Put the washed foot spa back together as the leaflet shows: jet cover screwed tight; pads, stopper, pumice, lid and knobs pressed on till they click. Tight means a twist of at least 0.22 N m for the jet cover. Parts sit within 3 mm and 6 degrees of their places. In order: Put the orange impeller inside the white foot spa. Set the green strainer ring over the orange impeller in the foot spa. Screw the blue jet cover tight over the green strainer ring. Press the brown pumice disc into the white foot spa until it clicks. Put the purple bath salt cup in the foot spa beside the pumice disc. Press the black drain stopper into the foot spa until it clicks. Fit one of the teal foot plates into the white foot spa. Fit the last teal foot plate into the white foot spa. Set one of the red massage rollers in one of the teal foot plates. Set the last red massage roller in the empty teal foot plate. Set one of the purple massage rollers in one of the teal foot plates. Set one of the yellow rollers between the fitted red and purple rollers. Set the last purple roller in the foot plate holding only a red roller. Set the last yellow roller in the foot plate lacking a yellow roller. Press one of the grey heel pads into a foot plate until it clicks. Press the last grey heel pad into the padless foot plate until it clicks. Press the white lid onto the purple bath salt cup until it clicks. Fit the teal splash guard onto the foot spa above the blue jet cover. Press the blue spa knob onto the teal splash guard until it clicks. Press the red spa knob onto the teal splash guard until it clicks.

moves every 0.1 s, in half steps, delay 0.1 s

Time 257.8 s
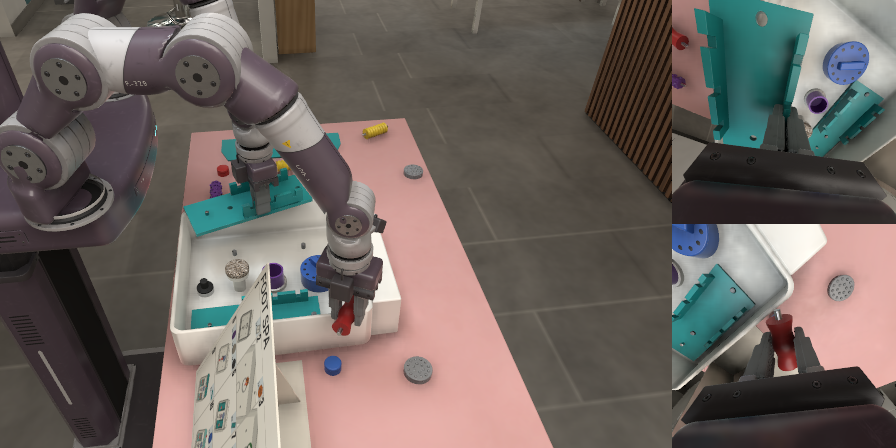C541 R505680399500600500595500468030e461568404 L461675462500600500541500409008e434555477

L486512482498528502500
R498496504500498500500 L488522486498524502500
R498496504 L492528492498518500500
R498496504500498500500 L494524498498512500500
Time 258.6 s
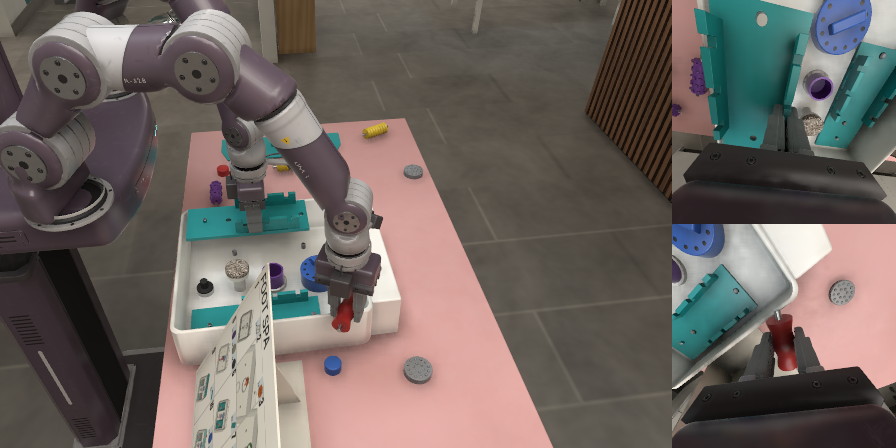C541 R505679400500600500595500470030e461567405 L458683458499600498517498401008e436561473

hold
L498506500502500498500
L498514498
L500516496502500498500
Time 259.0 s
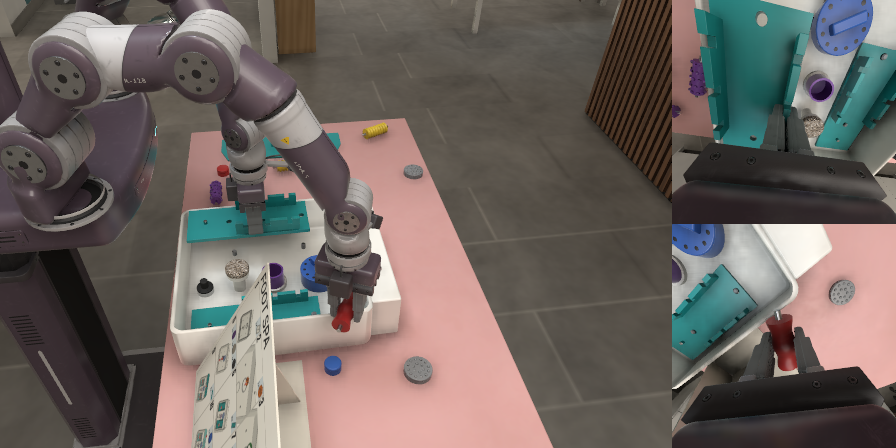C541 R505679400500600500595500470030e461567405 L458684458499600499517499401008e436562473

L502516498502500498500
L500520502502500498500
L498528504
L498528502
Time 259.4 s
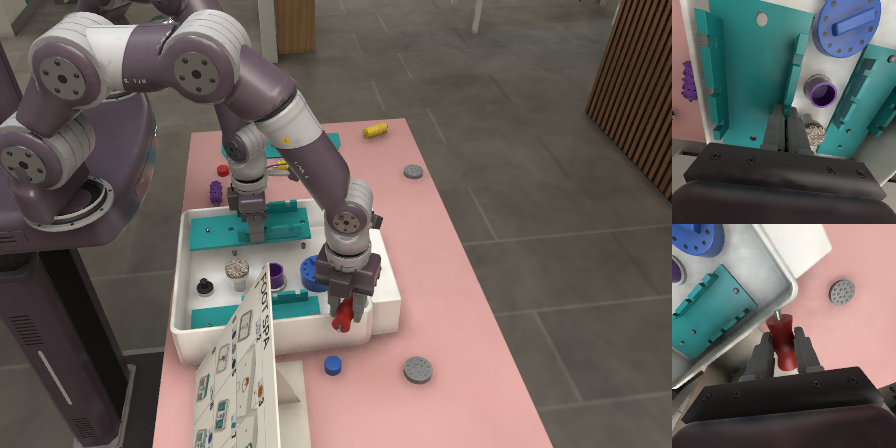C541 R505679400500600500595500470030e461567405 L459690457501600500517500401008e438568470

L496526502
L498524500
L498526502
L496528502
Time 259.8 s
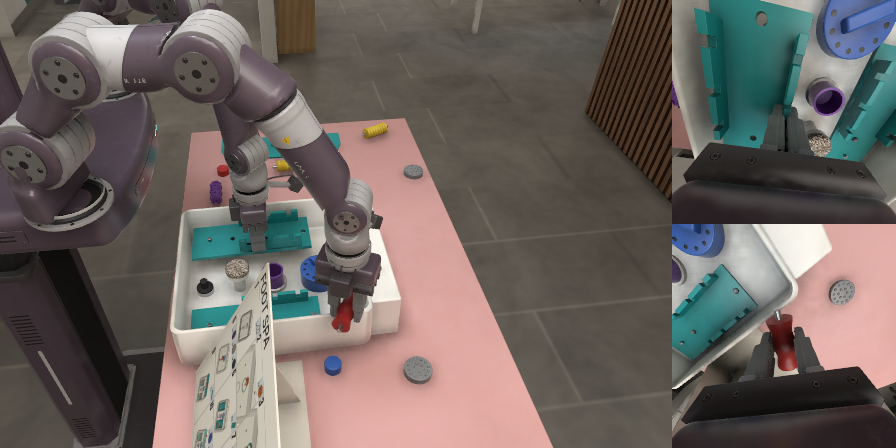C541 R505679400500600500595500470030e461567405 L459697457500600500517500401008e440573469

L496526502
L496516502
hold
hold
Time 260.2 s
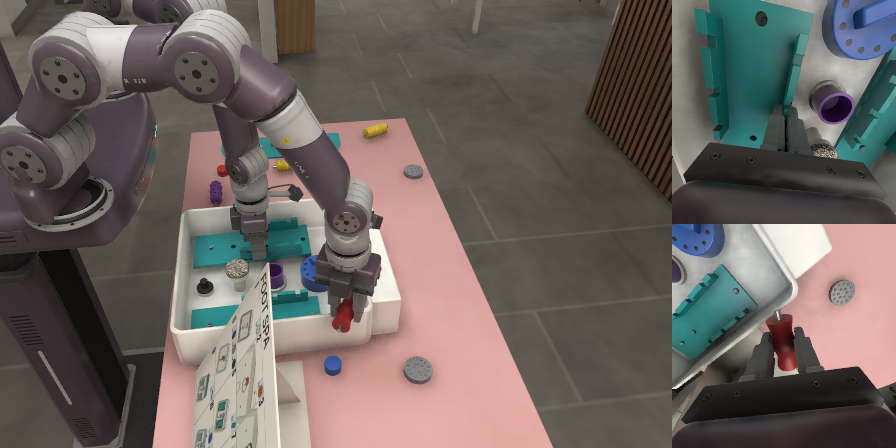C541 R505679400500600500595500470030e461567405 L459701457501600500517500401008e441577468

hold
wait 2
L500500500
hold
L498500502
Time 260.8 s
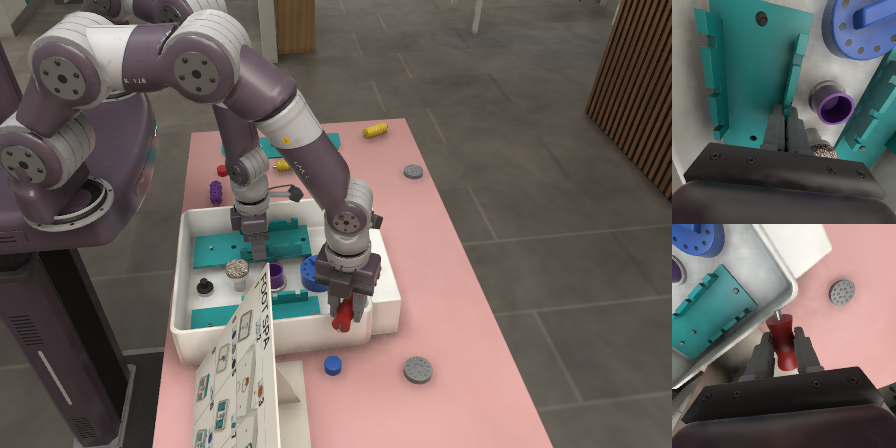C541 R505679400500600500595500470030e461567405 L459702457501600500517500401008e441577468

L498500504
L498502504
L496502502
L496502502
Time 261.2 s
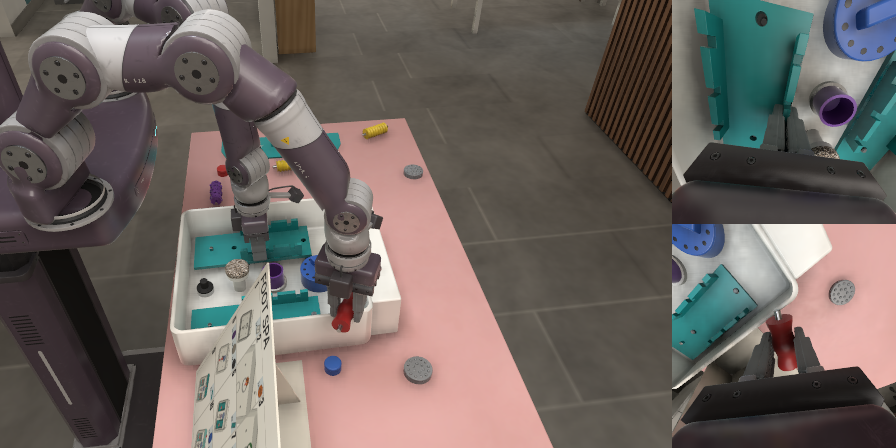C541 R505679400500600500595500470030e461567405 L459702457501600500517500401008e442578468

L498502502
L498502502
L498502502
L498504502500500502500
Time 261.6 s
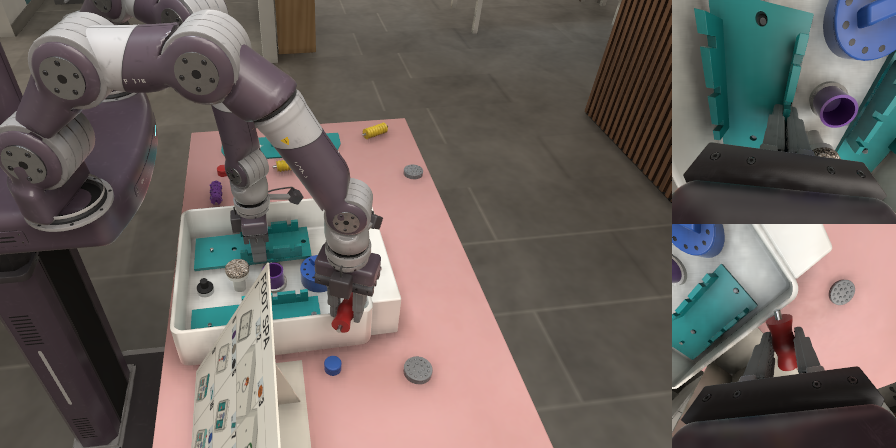C541 R505679400500600500595500470030e461567405 L459703457501600500516500401008e442579468

L498502502
L498502502
hold
hold
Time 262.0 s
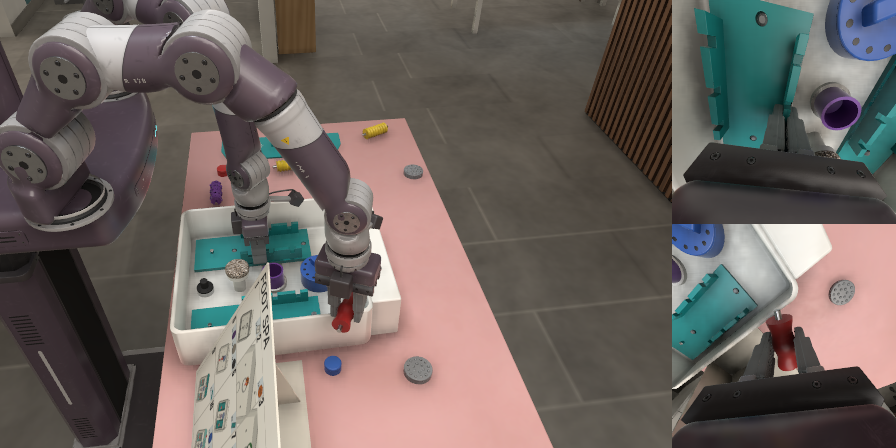C541 R505679400500600500595500470030e461567405 L459704457500600500516500401008e442580468

L498498502
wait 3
L498500502
hold
L498500502
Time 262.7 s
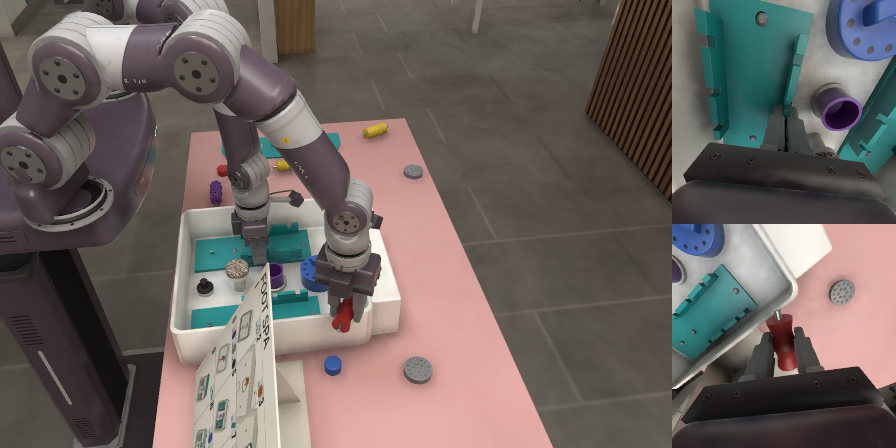C541 R505679400500600500595500470030e461567405 L459705457500600500516500401008e442580468

L496502502
hold
L498500502
L498500502
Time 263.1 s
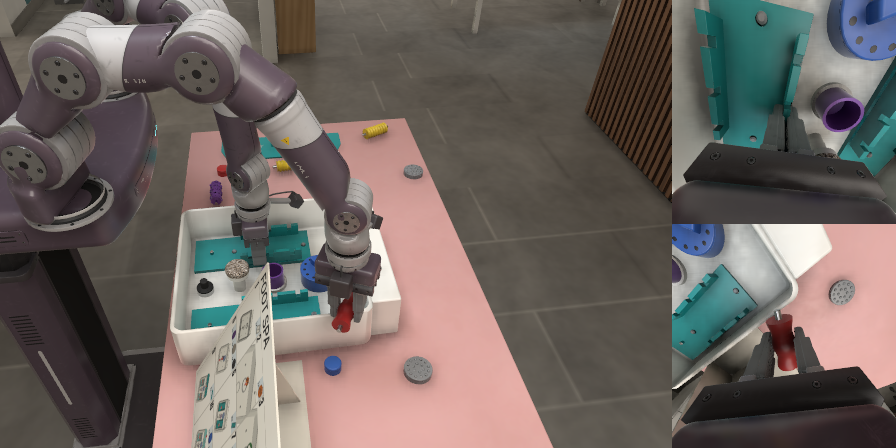C541 R505679400500600500595500470030e461567405 L459705457500600500516500401008e442581468

hold
L498502502
L498504502
R498498502 L498506502
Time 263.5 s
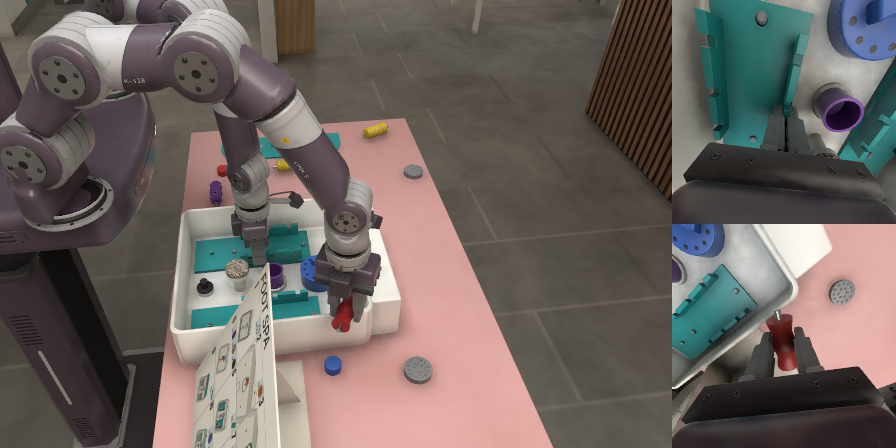C541 R505679400500600500595500470030e461567405 L459705457500600500516500401008e443581468

hold
hold
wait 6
L498504504
hold
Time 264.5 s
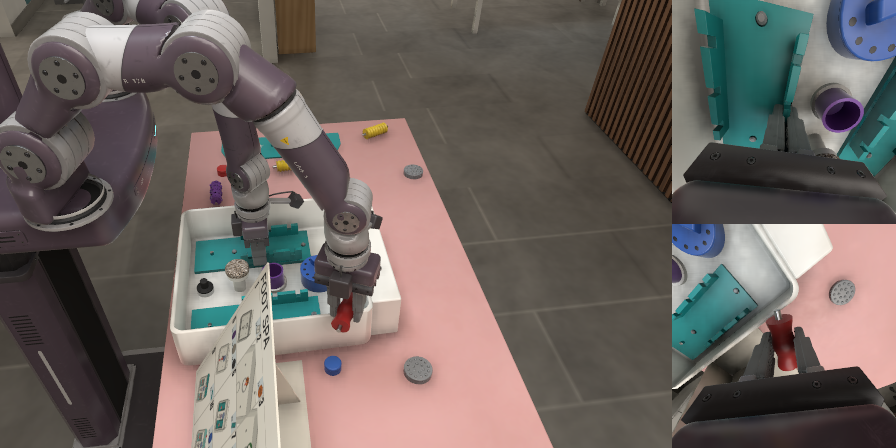C541 R505679400500600500595500470030e461567405 L459705457500600500517500401008e443581468

L498502502
L498500502
hold
L498500502500500500514
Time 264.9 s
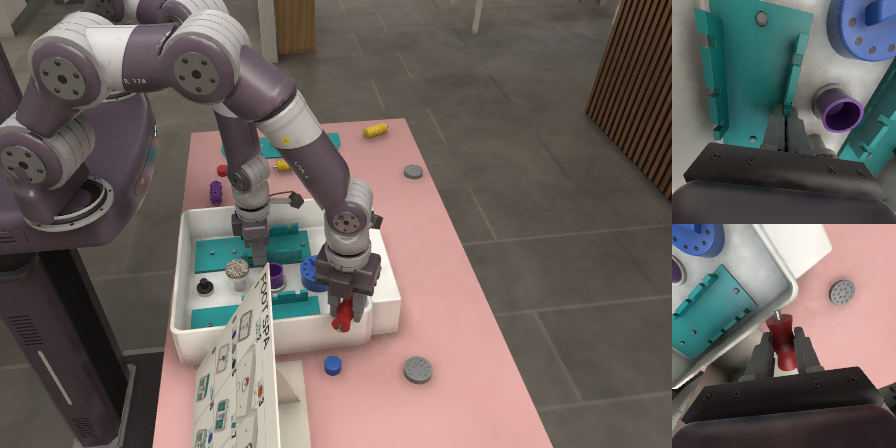C541 R505679400500600500595500470030e461567405 L459705457500600500516500401008e443581468

L498500502500500500512
hold
hold
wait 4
R498498502500498500500 L498488500
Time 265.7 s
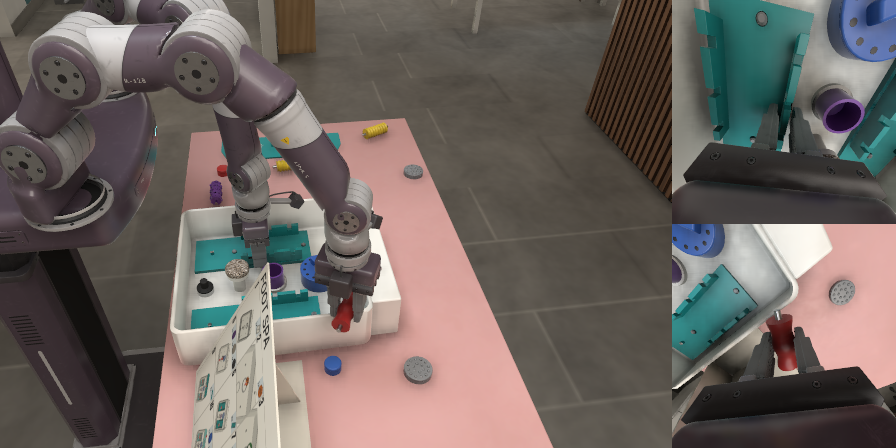C541 R505679400500600500595500470030e461567405 L459706457500600500516500401020e443581468

R496496504 L498476500
R492496508500496500500 L496462502
R488498510500494500500 L494446502
R484496514500492500500 L494432512500496500500
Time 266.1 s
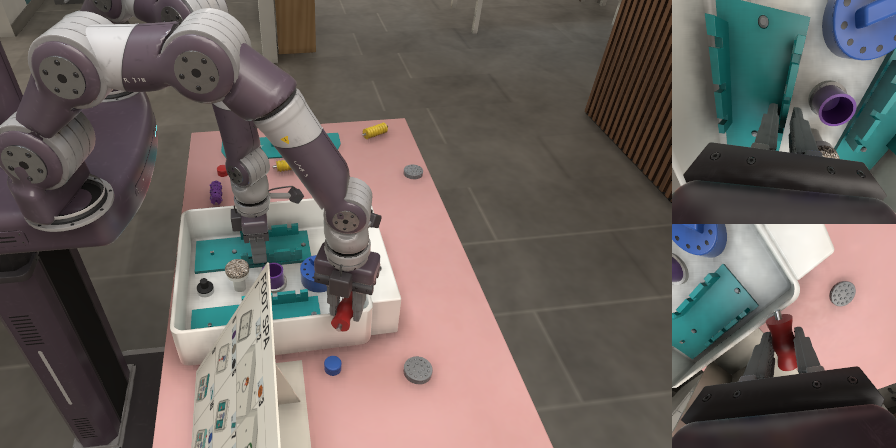C541 R504679401500600500596500473030e461567406 L459699457500600500516500401020e440573469

R480494518500490500500 L496428522500492500500
R474496521500486500500 L493434534500484500500
R469498525500484500500 L491446542500478502500
R465496529500486500500 L493462546500474502500
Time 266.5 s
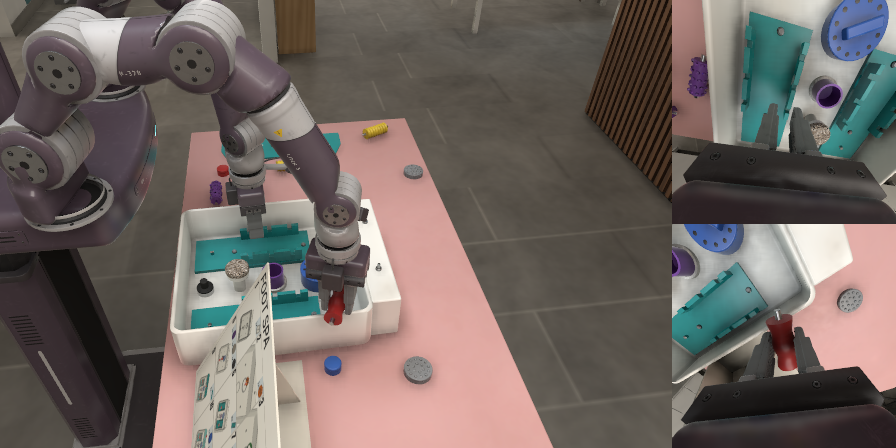C541 R499679405500600500598500482030e459564408 L457685463501600499525499403020e436560476

R463494531500486500500 L495476548500472500500
R461494531500484502500 L493488550500472500500
R459496529500484502500 L491496550502470500530
R459498527500484500500 L489500548502470500500
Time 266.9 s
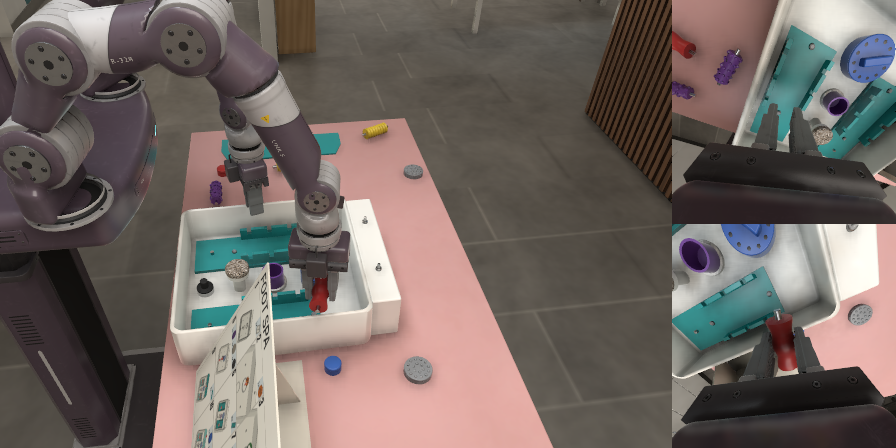C541 R492678411500600500600500492030e456561411 L457680472501600499543498410020e435557482

R458498523502486500500 L489500546500472500500
R456498521502488500500 L489500548500470500500
R454500517500488500500 L491500548502470500500
R454500511500488502500 L489500550502472500500
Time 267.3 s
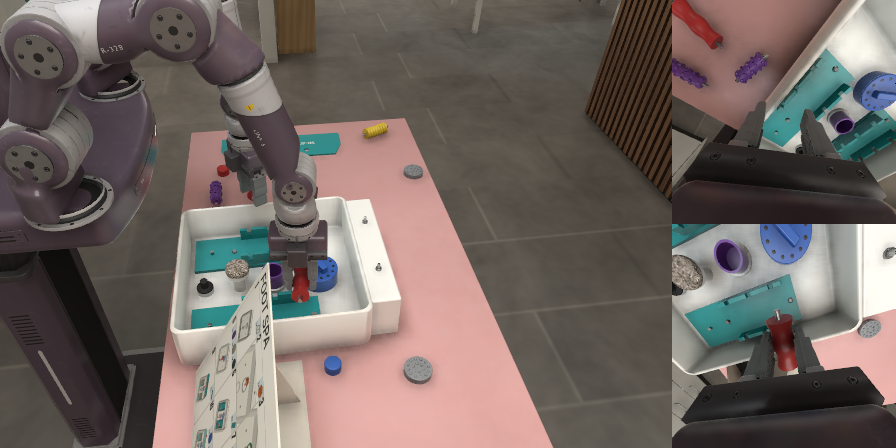C541 R482678416500600500600500504030e451558415 L454680483501600499565499424050e437556490

R452500507500490502500 L491500550500472500500
R450500503500492500500 L491500546500470500500
R448504501500492500500 L489500546502470500500
R452510499500494500500 L489498548502472500500
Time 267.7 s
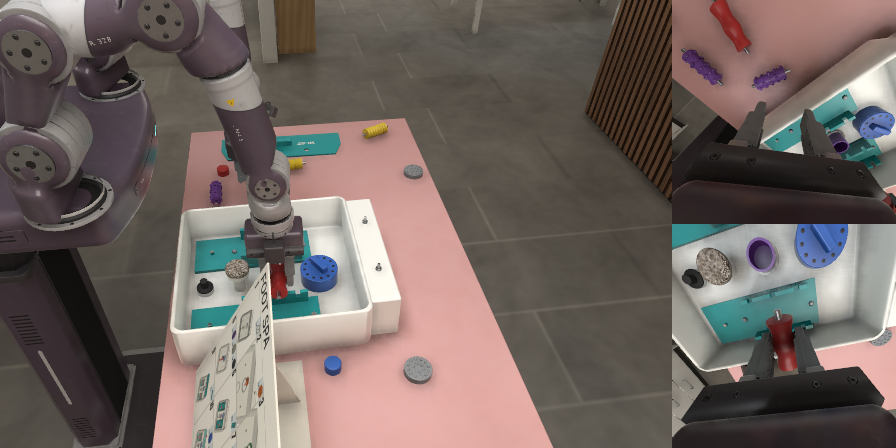C541 R471679417500600500599500512030e447556416 L453681494501600499580499440050e437555498

R458514497500494500500 L491498550500472500500
R464520499500494500500 L493498550500470500500
R472524501500496500500 L493498548500470500500
R478528502500496500500 L489506550500472500500
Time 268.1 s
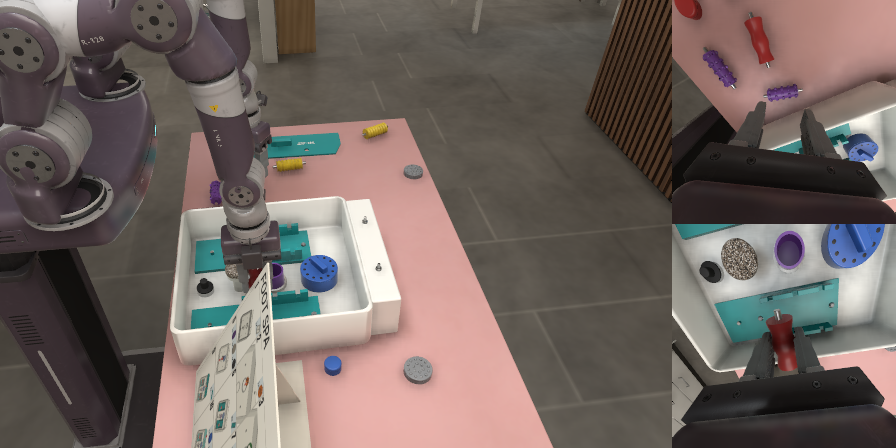C541 R464682417500600500599500516030e447557416 L451681504501600500590499457050e437555504

R484530500e506528502 L487514552500472500500e517510544
R490534500e508534500 L489520558500470500500
R496538500500500500500e514536500 L493524560500472500500e521524556
R496536500e512536502 L491534556500474500500e521532552
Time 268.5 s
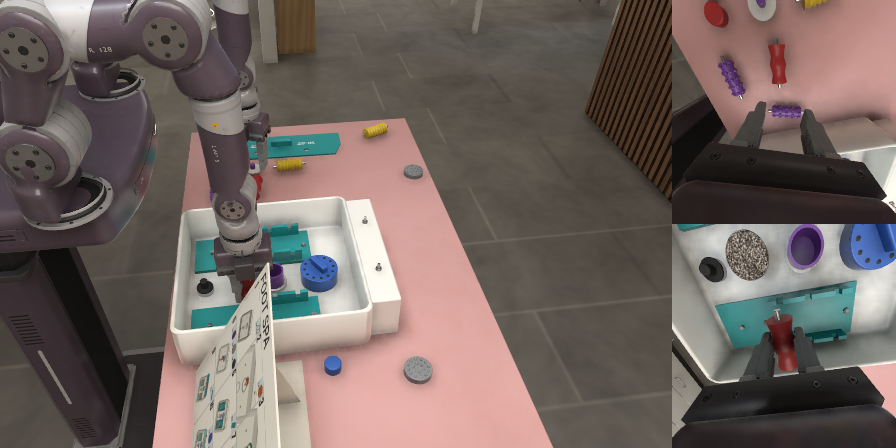C541 R460691417500600500598500518030e450566416 L449684517501600500598499482050e440558517

R496532500 L491542546500476500500
R496526500 L489546532502482500500
R496518500 L492542520502488498500
R498514500 L494534508502494498500
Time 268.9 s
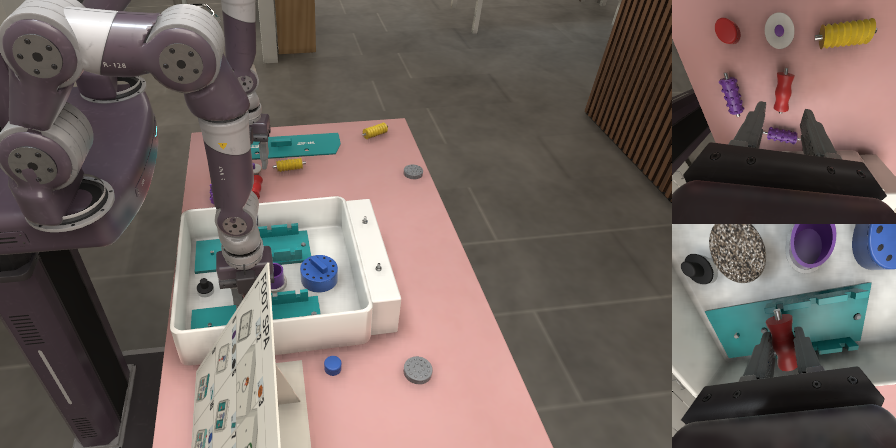C541 R460698417499600500598501518030e452572417 L447694526500600500600500498050e444568526

R498508498 L496524502500496500500
R498502498 L498510500
Re488504500 L498502498
hold
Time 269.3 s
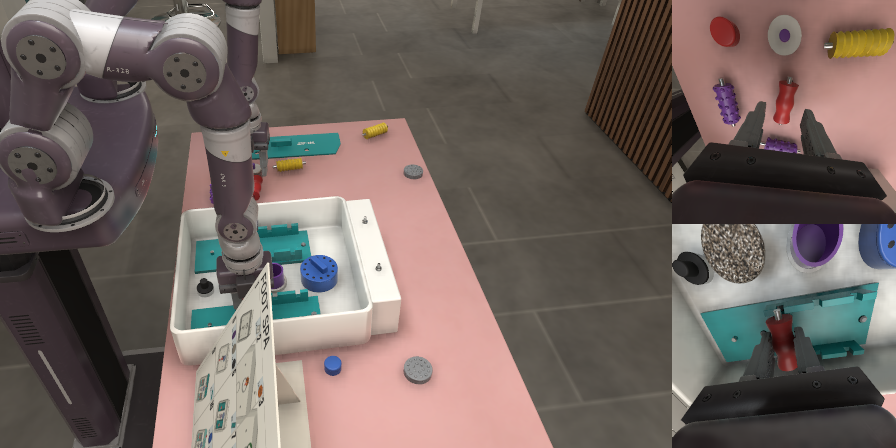C541 R460700417500600500598500518030e452573417 L447698527500600500600500501050e445571527

hold
hold
hold
hold
R498500498 L500498498
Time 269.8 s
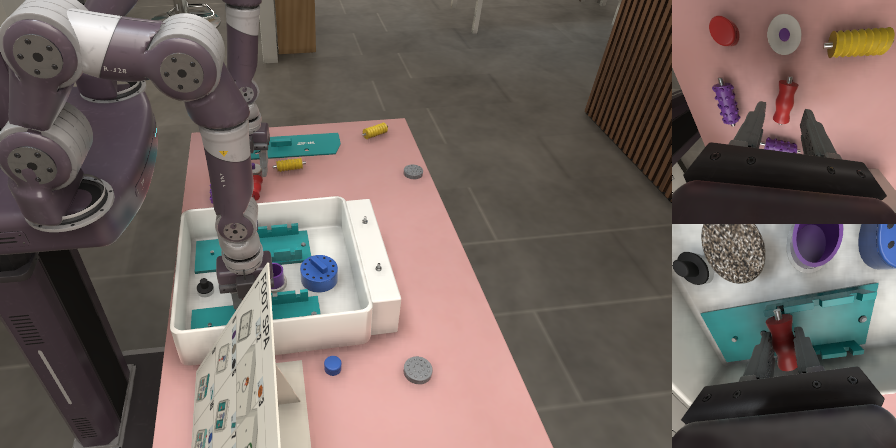C541 R460700417500600500598500518030e451573417 L447698527500600500600500500050e445571526

hold
hold
hold
R500498500 L498500500
R502500500e510502500 L498506500
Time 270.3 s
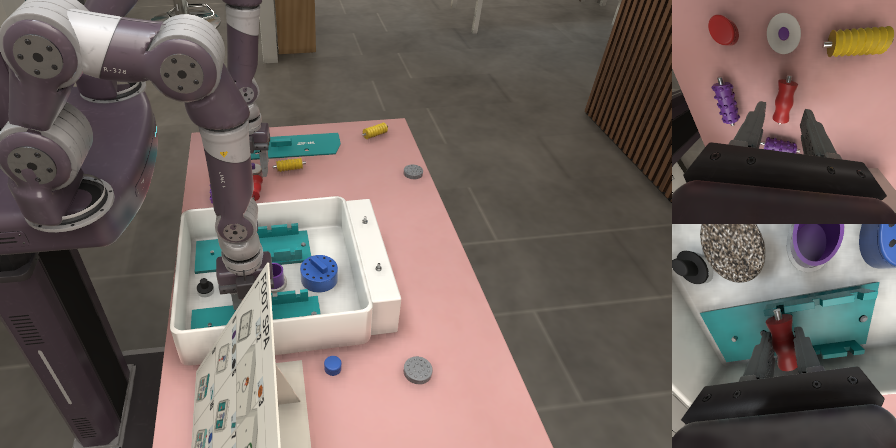C541 R460700417500600500598500518030e451573416 L447698527500600500600500500050e445571526

R502502500e512502500 L498510498
R502502500500502498500e506502500 L500508498
L498508498500502500500
R500500500 L498508498
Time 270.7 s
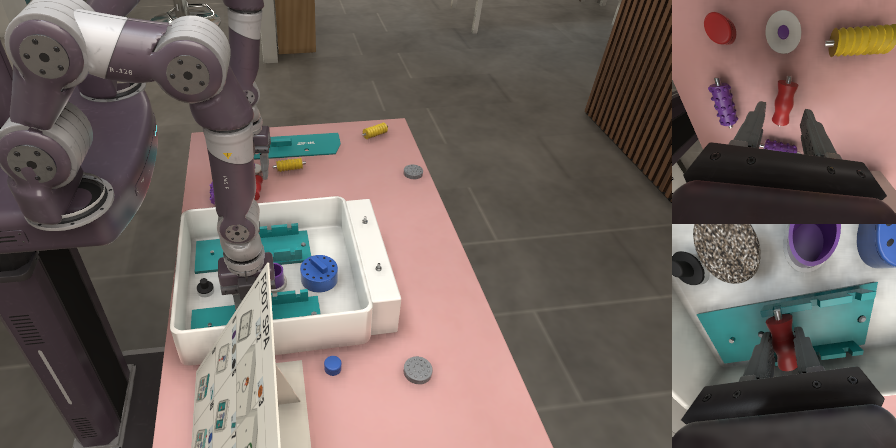C541 R461700417500600500599500517030e453573417 L447701527500600500600500500050e447573526

R498502500 L500508498
R498502500 L500510498
R498502500 L500510498
R498504498 L500508498
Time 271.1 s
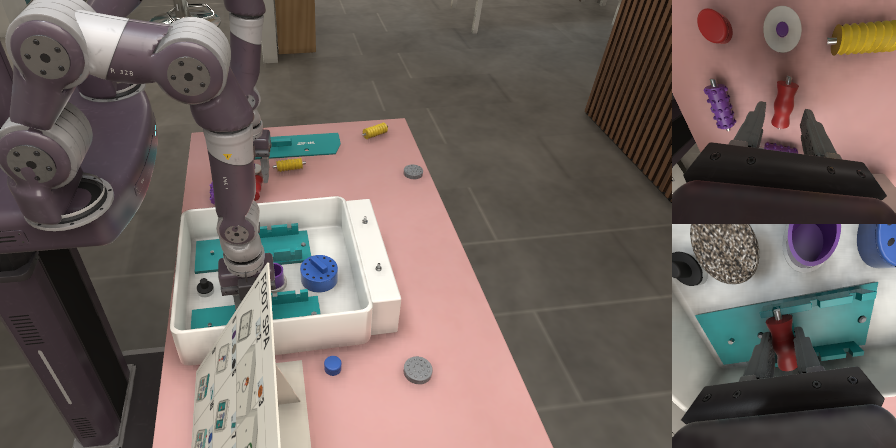C541 R461701417500600500599500517030e453574417 L447703526500600500600500499050e448576526

R500504498 L500508498
R500504500 L500508498
R500498500 L498496500
L500492500
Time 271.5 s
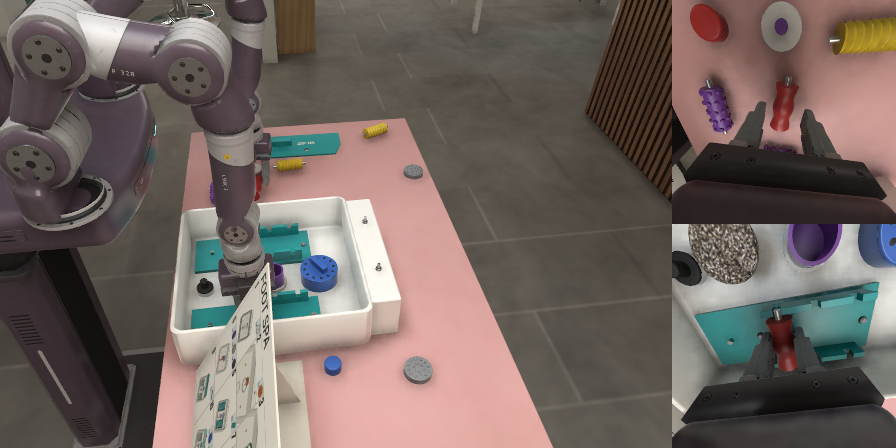C541 R461701417500600500599500517030e454574417 L447704526500600500600500499050e448577526

hold
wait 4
R498500500 L498502500500502500500
R496500500 L498508500
R496502500 L498508500
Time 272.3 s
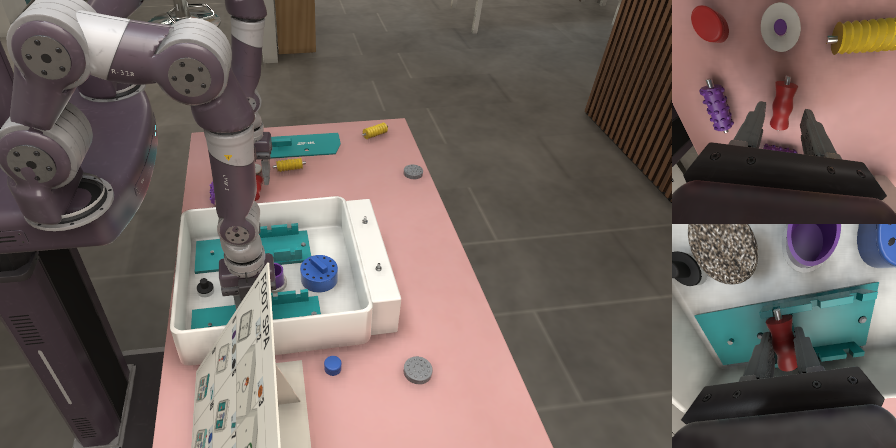C541 R461701417501600500599500517030e454574417 L448704526500600500600500499050e448578526

R498504498 L498508500
Re512504500 L498508500e500506500
R498502500 L498508502e502510504
L496508502
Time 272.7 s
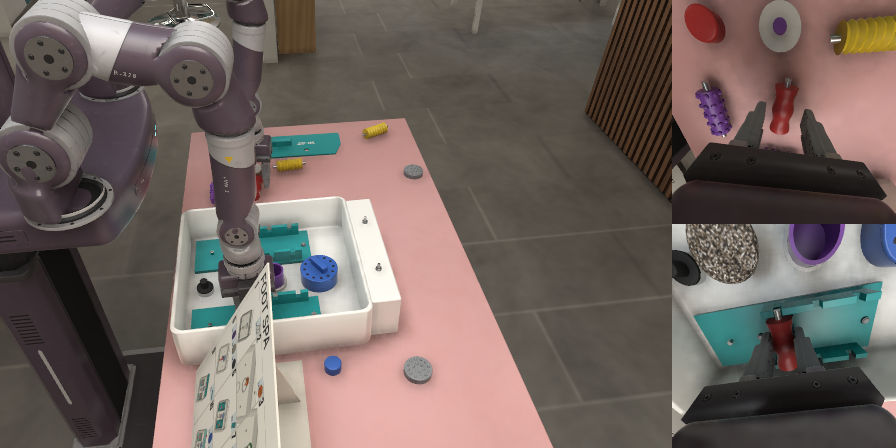C541 R460702417500600500599500517030e455575417 L448706526500600500600500499050e448579526

R498502500 L496508502
R498502500e512504500 L496508502e498504502
R498504500e510502500 L498508500e502510502
R498504500e504506502 L498510498
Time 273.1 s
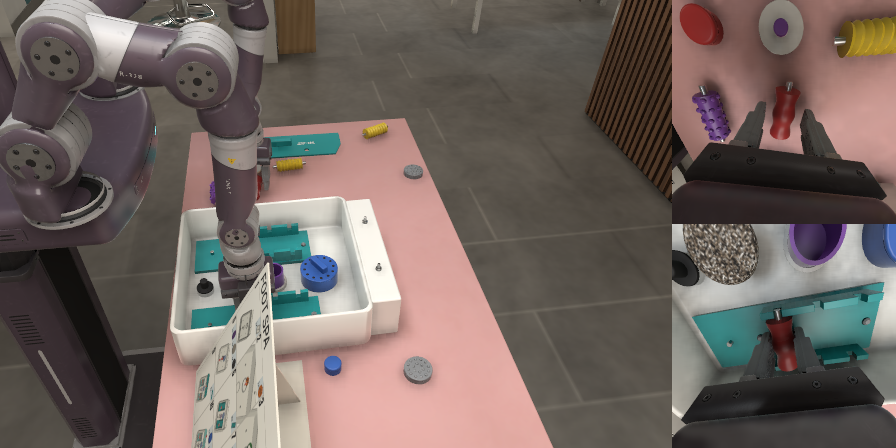C541 R460703417500600500599500517030e457576417 L447709527500600500600500499050e449582527

R498504500 L498510498
R500502500 L498506500
R500502500 L496506500
R500504500
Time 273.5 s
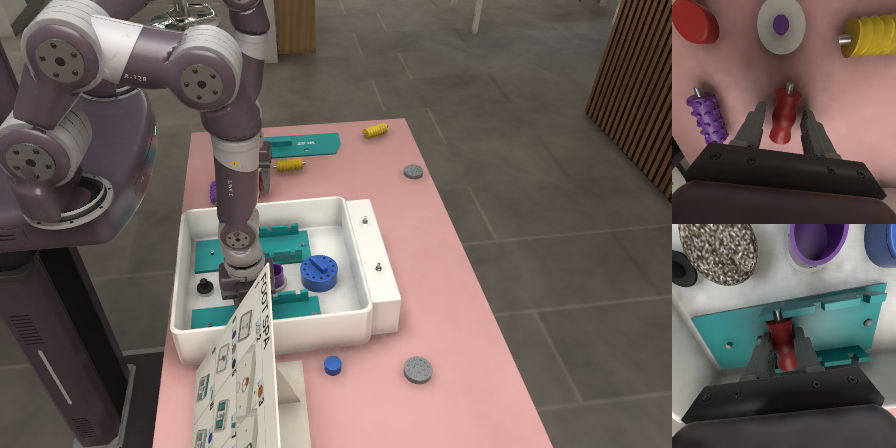C541 R460704417500600500599500517030e457577417 L447711527500600500600500499050e450584527

R500506500
R500498500500500500500
hold
hold
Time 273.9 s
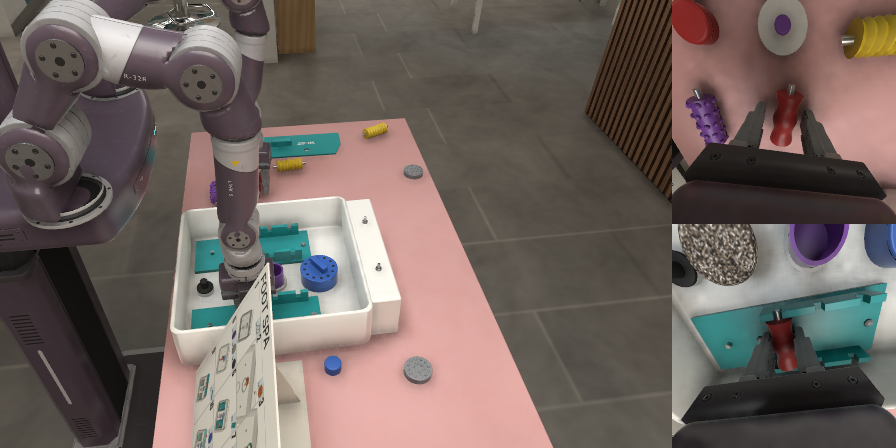C541 R460704417500600500599500517030e457577417 L447712527500600500600500499050e450585527

hold
hold
hold
L498500500500500500496
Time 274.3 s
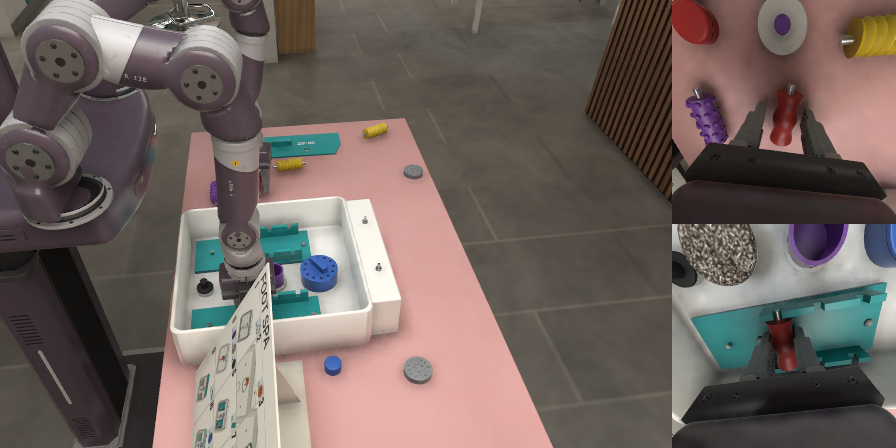C541 R460704417500600500599500517030e457577417 L447711527500600500600500499050e450584527

hold
R498500498 L498498500500500500496
L500498500500500500496
L500498500500500500496
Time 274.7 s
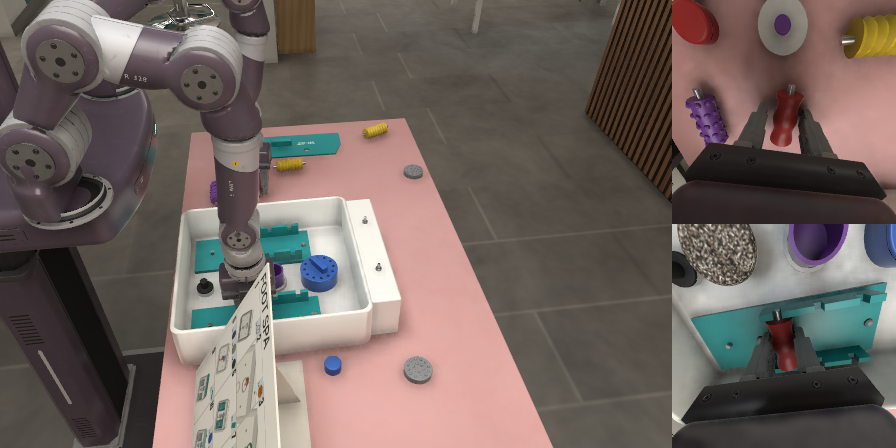C541 R460704417500600500599500517030e457577417 L447712527500600500600500499044e450585528

L498498498500500500496
L498498498500500500496
L498500500500500500496
L498500500500500500496
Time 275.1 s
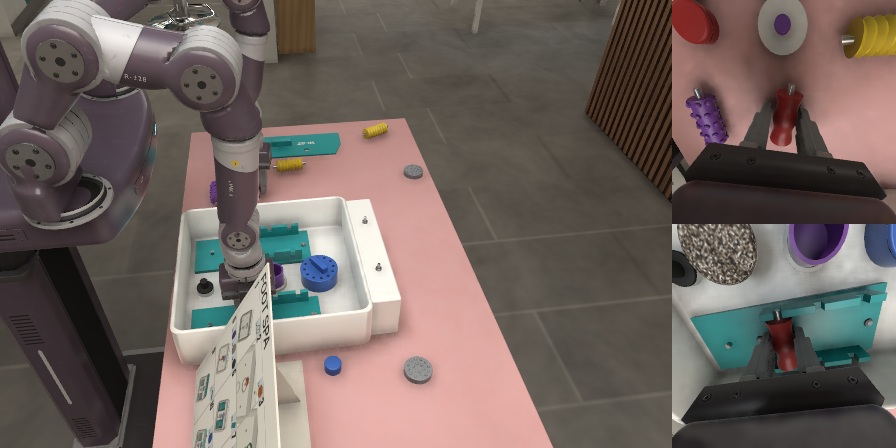C541 R460704417500600500599500517030e457577417 L447712527500600500600500499034e450585528

L498498500500500500496
L500498500500500500496
L500498498500500498496
L498498498
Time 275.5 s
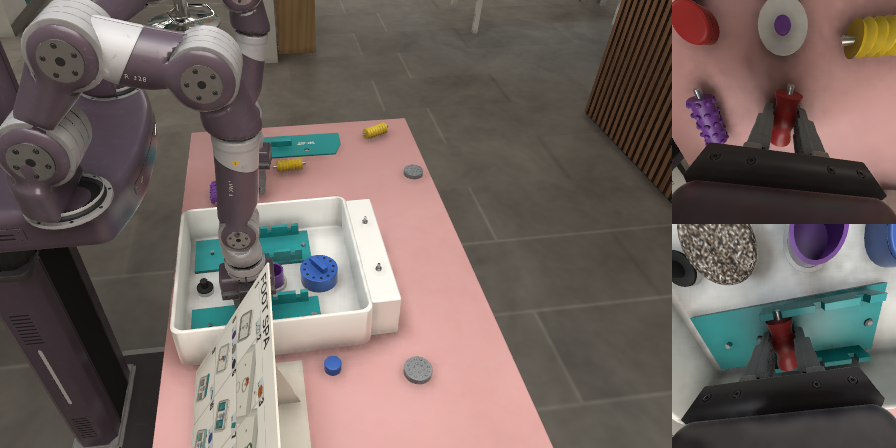C541 R460704417500600500599500517030e457577417 L447712527500600500600500499030e450585528

L498498500500500500496
R498498500500500500515 L498498500
R498500500500500500510
L498498500500500500505
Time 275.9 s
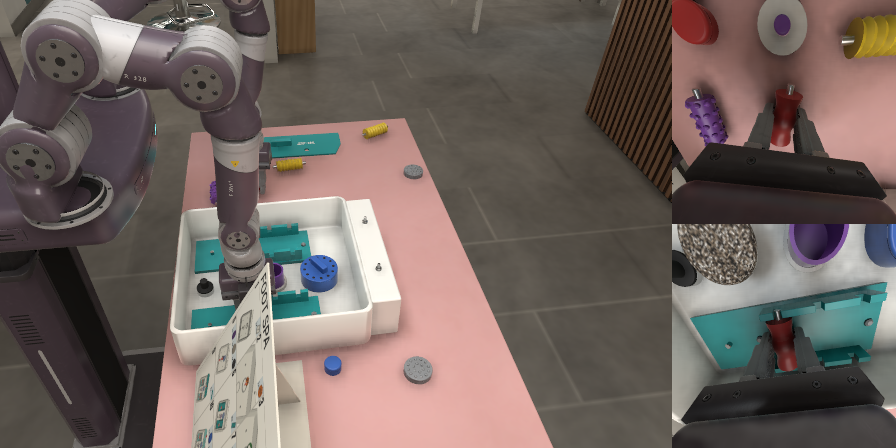C541 R460704417500600500599500517045e457577417 L447712527500600500600500499030e450585528

hold
hold
hold
hold
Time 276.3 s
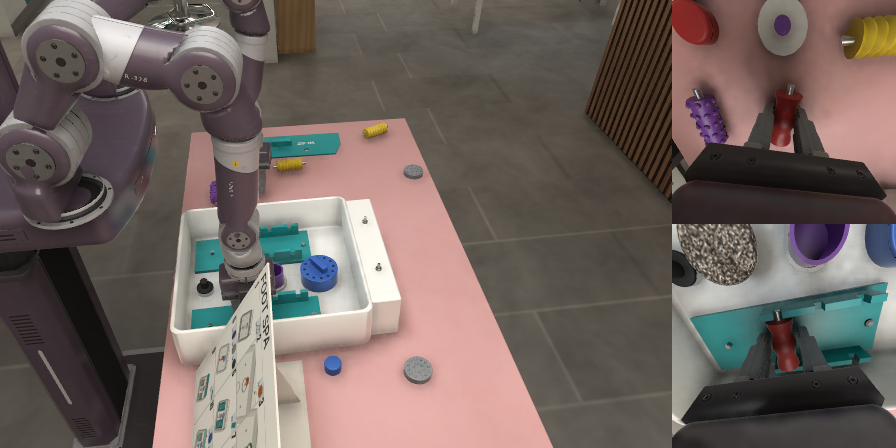C541 R460704417500600500599500517040e457577417 L447712527500600500600500499030e450585528

hold
hold
hold
R500490500 L498490500
R500480500 L498478500
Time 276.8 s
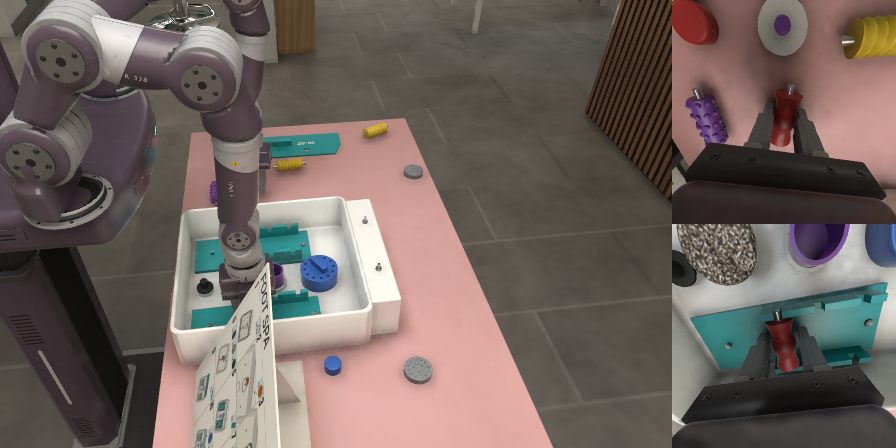C541 R460704417500600500599500517040e457576417 L447711527500600500600500499030e449584528

R500466500 L498458498
R500452502 L498440496
R504438500 L498430490
R510430500500502500500 L500424484500498500500
